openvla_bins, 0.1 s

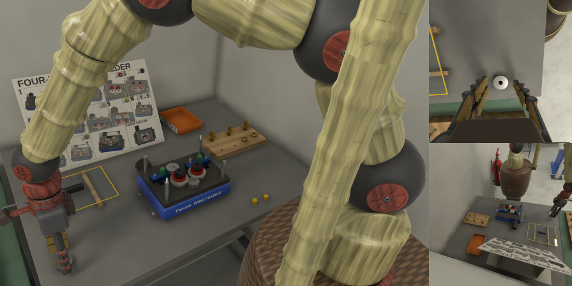R -353 260 790, -8 82 57, 54 51 -66, 63. Base. Camera 726, 8 -82 -57

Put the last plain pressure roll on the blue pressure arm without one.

128 130 129 128 128 128 55 128 128 128
